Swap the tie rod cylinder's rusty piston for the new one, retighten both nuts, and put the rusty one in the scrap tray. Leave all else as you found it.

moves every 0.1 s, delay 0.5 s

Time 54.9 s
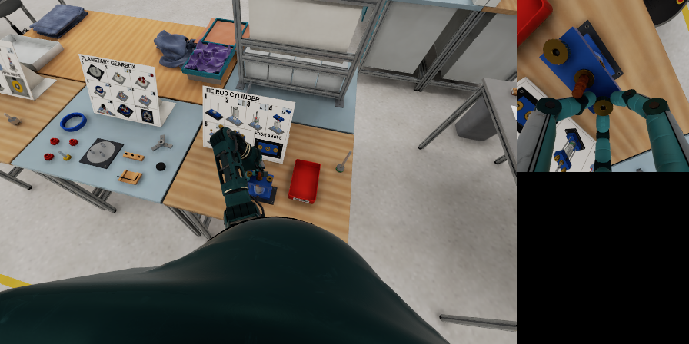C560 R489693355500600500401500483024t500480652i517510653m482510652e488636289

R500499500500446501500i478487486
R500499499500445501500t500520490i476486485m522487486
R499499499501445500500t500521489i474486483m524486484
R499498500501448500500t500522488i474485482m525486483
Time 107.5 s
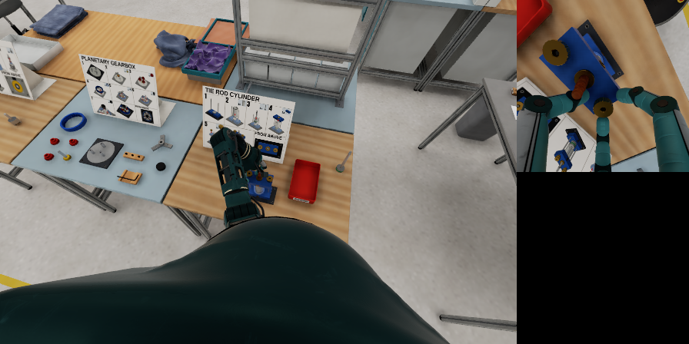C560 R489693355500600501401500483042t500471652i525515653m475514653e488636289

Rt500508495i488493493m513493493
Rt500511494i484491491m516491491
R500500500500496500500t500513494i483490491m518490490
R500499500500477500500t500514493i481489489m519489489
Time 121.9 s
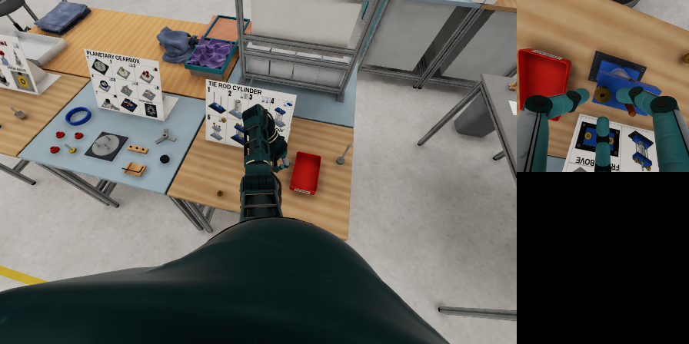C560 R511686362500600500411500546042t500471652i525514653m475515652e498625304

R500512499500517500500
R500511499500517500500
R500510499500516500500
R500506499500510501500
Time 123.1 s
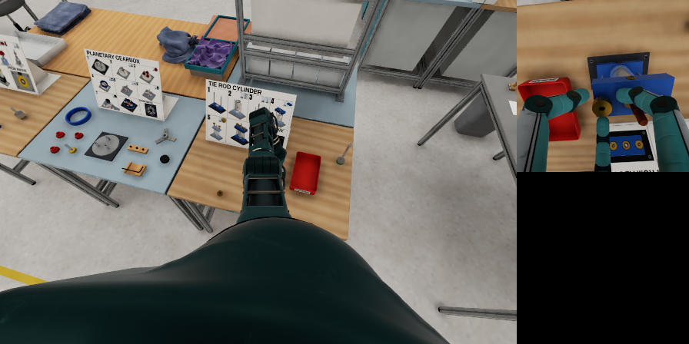C560 R511694361500600500434499576042t500471652i525514653m475515652e500617312

Rt500509497i488493495m512493495
Rt500519489i476486483m523486484
Rt500527482i467481472m533481473
Rt500525484i470482475m530483476
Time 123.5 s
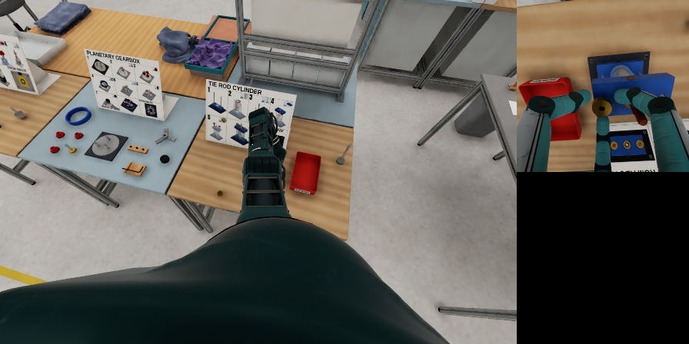C560 R511694361500600500435500576033t500476652i521512653m478513653e500616312

Rt500528481i466480471m533481472
Rt500531478i463479466m536479467
R500498500t500532477i462478464m537478465
R500497500t500532478
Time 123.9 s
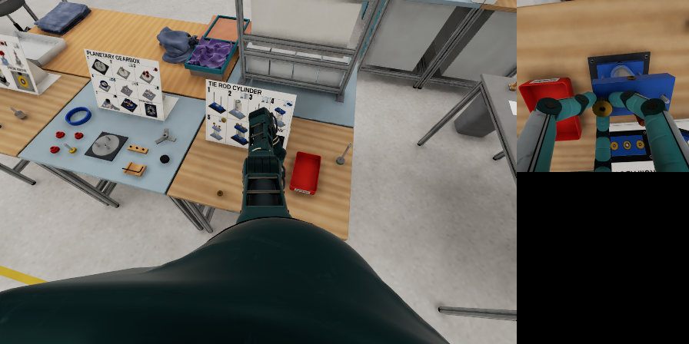C560 R511694361500600500435500576020t500482652i515509652m484509652e500616312

hold
Rm538478465
hold
hold
R500497500500489500500
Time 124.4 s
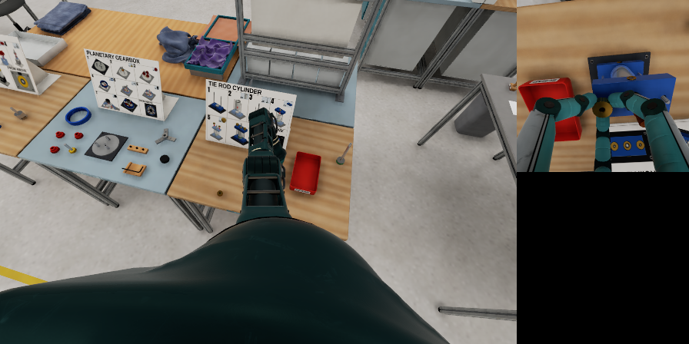C560 R511694361500600500435500576018t500482651i515508651m485509651e500617311

R500497500500477500500
R500497500500473500500
R500497500500472500500
R500497500500472500500
R500497500501473500500
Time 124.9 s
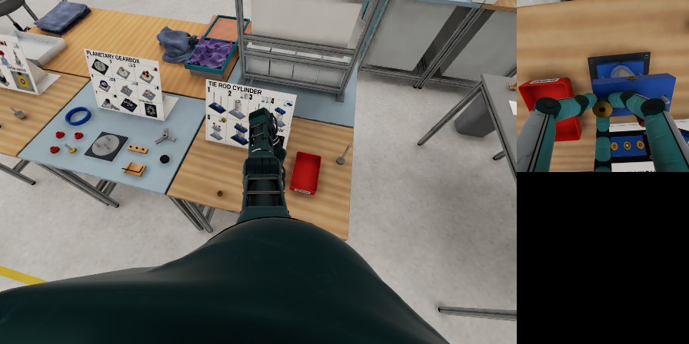C560 R511694361500600500431500572018t500482651i515508651m485509651e499618310

R500497500501473500500
R500497500501473499500
R500497501500473499500
R500497501500472500500
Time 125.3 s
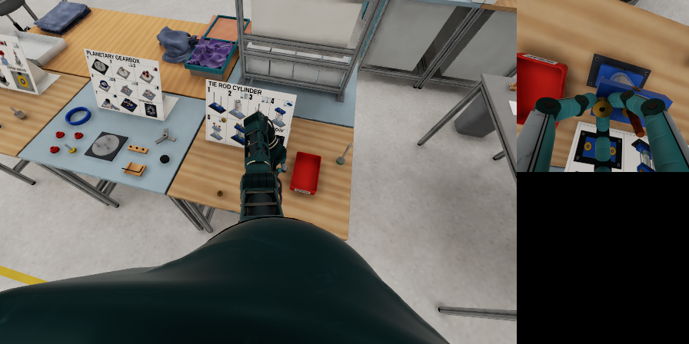C560 R511694361499600499407500538018t500482651i515508651m485509651e498626303

R500497501501472500500
R500497501501475500500
R500497501501485500500
hold
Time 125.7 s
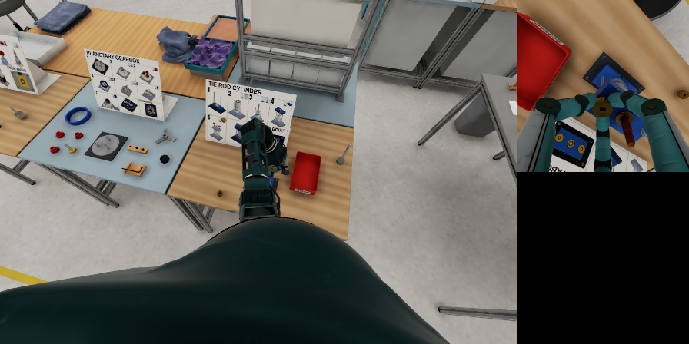C560 R511694361500600499400500498018t500482651i515508651m485509651e497632295

hold
R500497501500500500500t500525485i469481475m531482476
Rt500509496i488493494m512493494
Rt500499500i500500501m500500501
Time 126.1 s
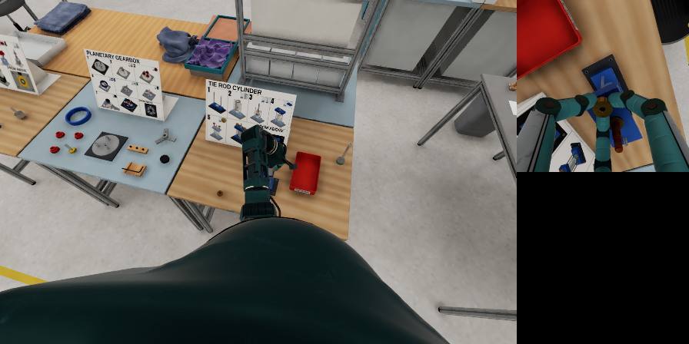C560 R511694361500600500407500464018t500482651i515508651m485509651e498637289

Rt500499500i501500500m499501500
Rt500499499i501500499m499501499
Rt500498499i500500498m498501499
Rt500494500i504502499m494503500
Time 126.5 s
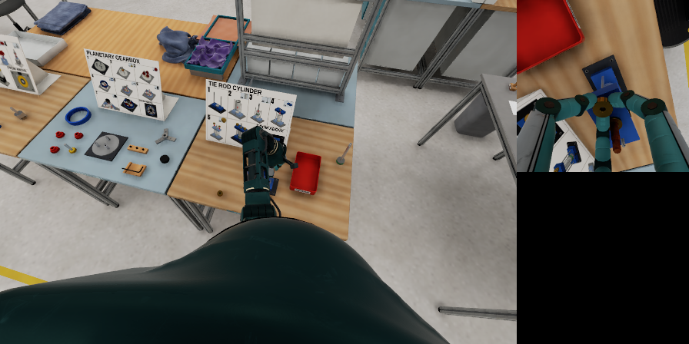C560 R511694361500600499407500463019t500482651i515509651m485509651e498637289

R500501499t500490501i509505499m492505501
Ri509505500m492504501
Rt500495501i506503500
R500501499500504500500i502501501
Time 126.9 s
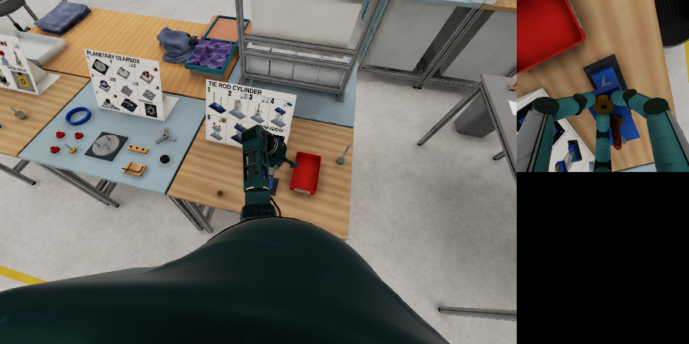C560 R511693362500600500407500463025t500480651i519511652m483510651e498637289

R500501499500523501500
R499500500500543501500
R500500501500553500500
R500500501499555499500
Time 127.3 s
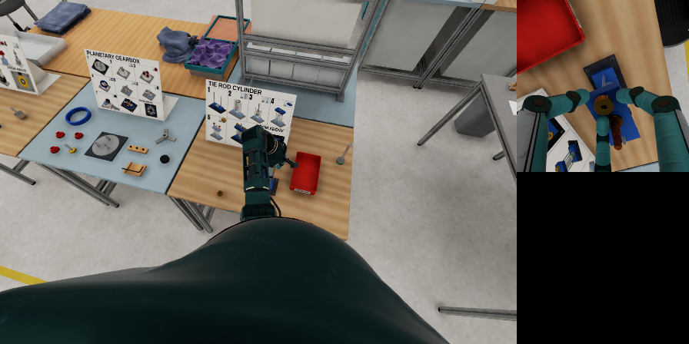C560 R511693362500600500407500463044t500470652i527515652m475515652e498637289

R500499501499555500500m499500500
R501498500500551500500
R502498499500532500500
R501499499499512500500
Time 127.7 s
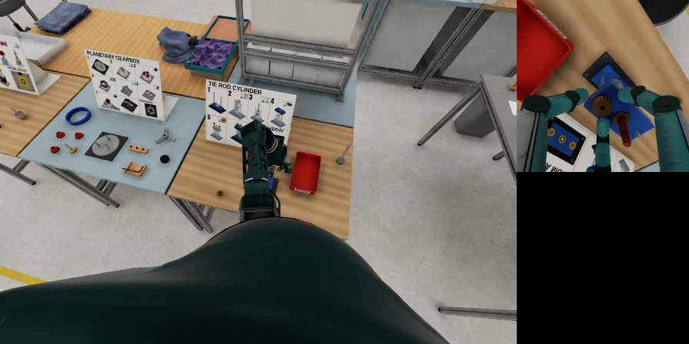C560 R511694361499600501401499516045t500470652i527516653m474515652e497630298

hold
hold
Rt500502500i497499500m502499500
Rt500507500i493496500m507496500
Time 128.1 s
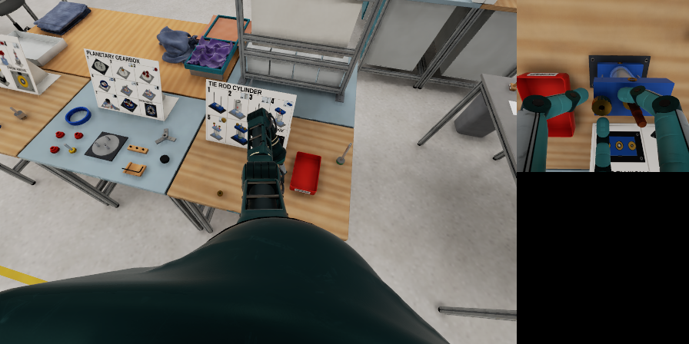C560 R511693361500600501434500575045t500470652i527516653m473515652e500618311

Rt500511500i490494500m510494500
Rt500511500i490494500m510494500
Rt500503499i494497498m505497498
Rt500499500i498499500m501499500
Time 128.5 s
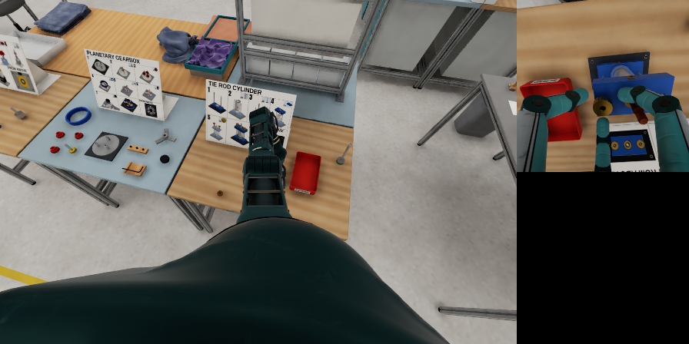C560 R511693361500600500436500576045t500470652i527515653m473515652e500616312

Rt500504499i495497498m505497498
Rt500511496i487493494m513493494
Rt500516493i480489489m520489489
Rt500516492i480488487m520489488
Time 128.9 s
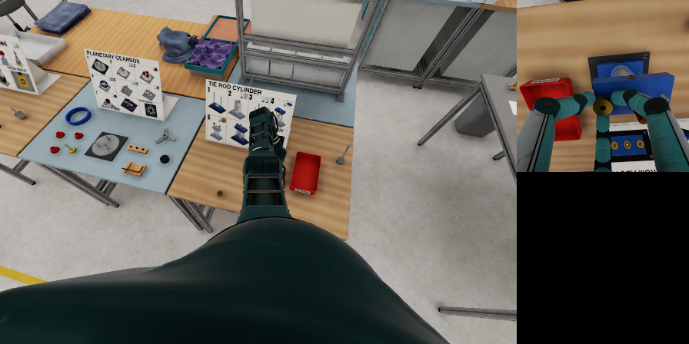C560 R511693361500600500435500576024t500480652i518510653m483510653e500616312

R500499500500496500500i480488488
R500499500501477500500t500515493
R500499500501457500500
R500499500500447500500
R500499500500445500500
R500499500501445500500
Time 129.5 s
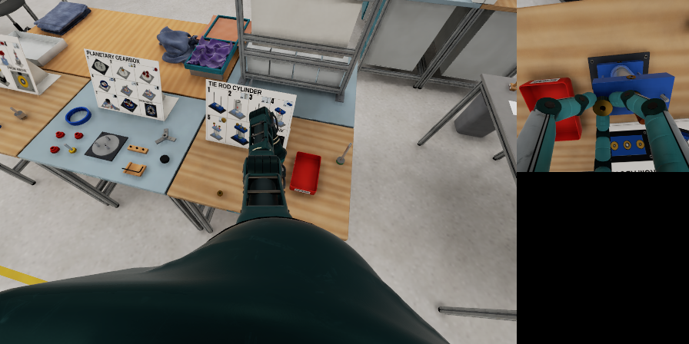C560 R511693361500600500435500576020t500482652i516509652m485509652e500617312

R500499500501449499500
R500499500501468499500
R500499500500488500500
R500499500500498500500
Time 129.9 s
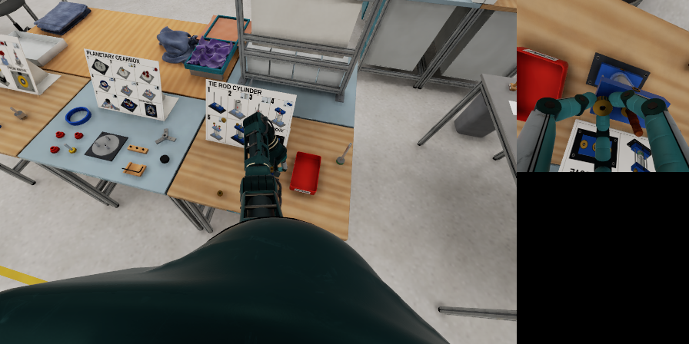C560 R511693361499600500403499522020t500482652i516509652m485509652e498630298

hold
Rt500511495i485491492m514492493
Rt500504499i495497498m505497498
Rt500499500i501500500m499500500
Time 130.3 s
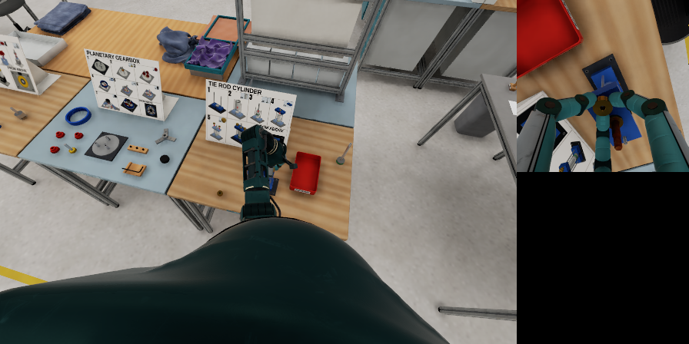C560 R511693361500600500407500464020t500482652i516509652m485509652e498637289

Rt500499500
Rt500498499i501501499m499501499
Rt500498499i501501499m498501499
Rt500494500i505503500m495503500
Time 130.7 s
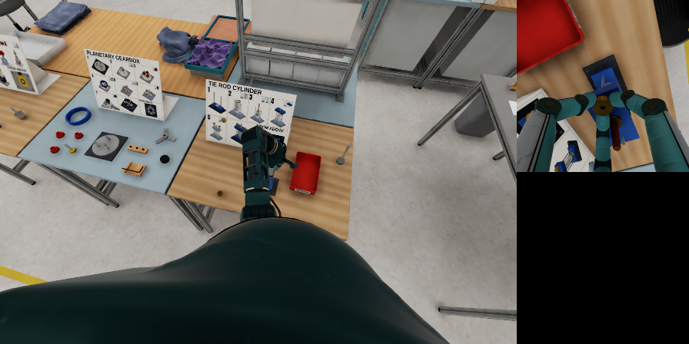C560 R511693361500600500407500463020t500482652i516509652m484509652e498637289

Rt500493501i508505500m493504501
R500500500t500494501i507504501m494504501
Ri504502500
Rt500498500
Rm499501500
R500500500500504500500
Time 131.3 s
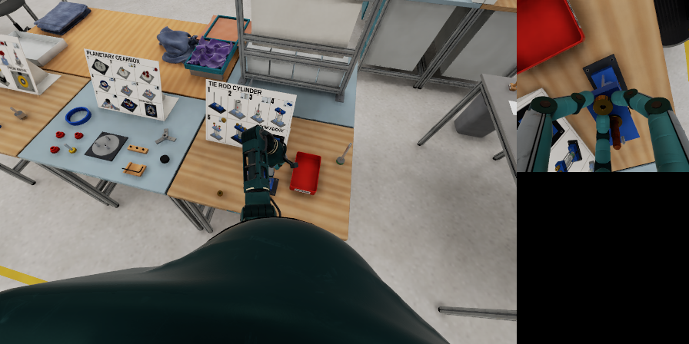C560 R511693361500600500407500464030t500476652i520512652m480511652e498637289

R500500500500523500500
R500500500500543501500
R500500501500553500500
R500500501499555500500
R500500501499555500500
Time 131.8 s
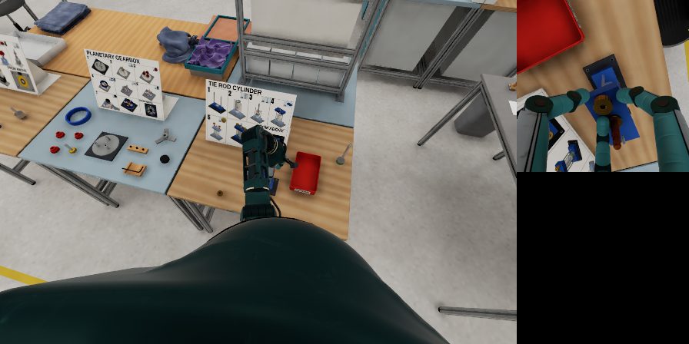C560 R511693361500600500407500464041t500471652i525515652m475514652e498637289

R501499500500551500500
R501498499500532499500
R501499499499512500500
hold
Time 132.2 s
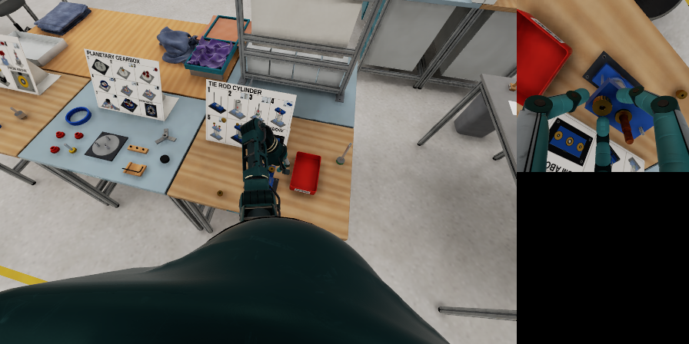C560 R511693361500600501404499527042t500471652i525515652m475515652e498627302

hold
Rt500503500i498499500m502499500
Rt500508500i493496500m507496500
Rt500512500i490494500m510494500
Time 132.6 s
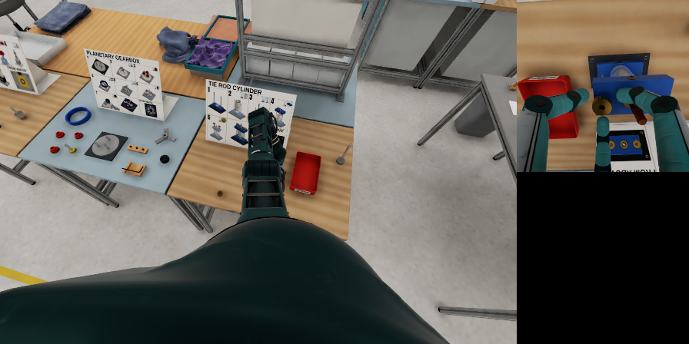C560 R511693361501600500435500576042t500471652i525515652m475515652e500617312

Rt500502499i498499499m503498499
Rt500507497i491495496m509495496
Rt500512494i485492492m515491492
R500500500500496500500t500515494i483490491m517490491
